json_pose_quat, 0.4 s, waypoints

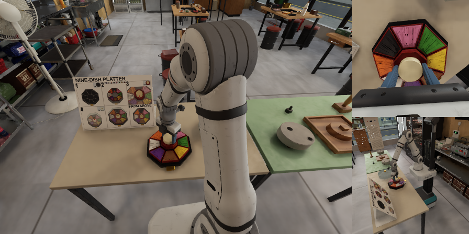R 467 109 881, 0 0 -100, -74 -67 0, 55. Base. Camera 5 139 1486, 70 -10 -70, -14 -99 0
{"arm": {"position": [0.467, 0.109, 0.881], "rotation": [0.001, -0.915, 0.404, -0.001], "gripper": 0.055}, "base": [0.000, 0.000, 0.000]}

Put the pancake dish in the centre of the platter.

{"arm": {"position": [0.467, 0.109, 0.864], "gripper": 0.045}}
